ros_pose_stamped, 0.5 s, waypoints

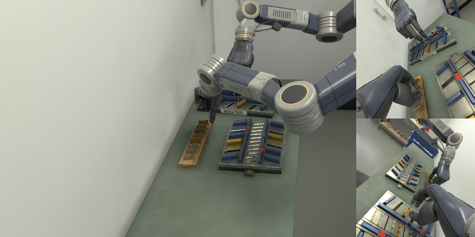R 517 -171 103, 0 0 -100, 9 100 0, 16, tips 15 31 125, 24 62 125, 6 62 125, -10 40 66, -22 39 60. L 595 20 70, 12 -3 -99, -26 97 -6, 0, tips 15 -35 124, 16 -57 125, 6 -43 74, -10 -40 66, -21 -39 59. Base. Camera 305 1344 759, 26 -85 -45, -97 -25 -8
right_pose: {position: {x: 0.5169, y: -0.1706, z: 0.1033}, orientation: {x: -0.043, y: -0.999, z: -0.001, w: 0.000}}
right_gripper: {position: 0.0155}
right_thumb: {thumb_x: 0.0146, thumb_y: 0.0311, thumb_z: 0.1246}
right_index: {index_x: 0.0239, index_y: 0.0617, index_z: 0.1251}
right_middle: {middle_x: 0.0060, middle_y: 0.0616, middle_z: 0.1254}
right_ring: {ring_x: -0.0101, ring_y: 0.0405, ring_z: 0.0660}
right_little: {little_x: -0.0215, little_y: 0.0387, little_z: 0.0600}
left_pose: {position: {x: 0.5952, y: 0.0200, z: 0.0703}, orientation: {x: -0.130, y: 0.990, z: -0.022, w: 0.056}}
left_gripper: {position: 0.0002}
left_thumb: {thumb_x: 0.0152, thumb_y: -0.0348, thumb_z: 0.1237}
left_index: {index_x: 0.0161, index_y: -0.0568, index_z: 0.1246}
left_middle: {middle_x: 0.0062, middle_y: -0.0433, middle_z: 0.0740}
left_ring: {ring_x: -0.0098, ring_y: -0.0400, ring_z: 0.0657}
left_little: {little_x: -0.0215, little_y: -0.0393, little_z: 0.0592}
base: {forward: 0.0000, left: 0.0000, turn_left: 0.000}

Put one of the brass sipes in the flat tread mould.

right_pose: {position: {x: 0.5170, y: -0.1699, z: 0.1031}, orientation: {x: -0.043, y: -0.999, z: 0.000, w: 0.001}}
right_gripper: {position: 0.0159}
right_thumb: {thumb_x: 0.0148, thumb_y: 0.0312, thumb_z: 0.1247}
right_index: {index_x: 0.0240, index_y: 0.0615, index_z: 0.1253}
right_middle: {middle_x: 0.0060, middle_y: 0.0614, middle_z: 0.1257}
right_little: {little_x: -0.0213, little_y: 0.0386, little_z: 0.0600}
left_pose: {position: {x: 0.6341, y: -0.0326, z: 0.0637}, orientation: {x: -0.149, y: 0.986, z: -0.027, w: 0.076}}
left_gripper: {position: 0.0027}
left_thumb: {thumb_x: 0.0151, thumb_y: -0.0334, thumb_z: 0.1247}
left_index: {index_x: 0.0152, index_y: -0.0597, index_z: 0.1254}
left_middle: {middle_x: 0.0061, middle_y: -0.0432, middle_z: 0.0746}
left_ring: {ring_x: -0.0099, ring_y: -0.0405, ring_z: 0.0652}
left_little: {little_x: -0.0207, little_y: -0.0394, little_z: 0.0595}
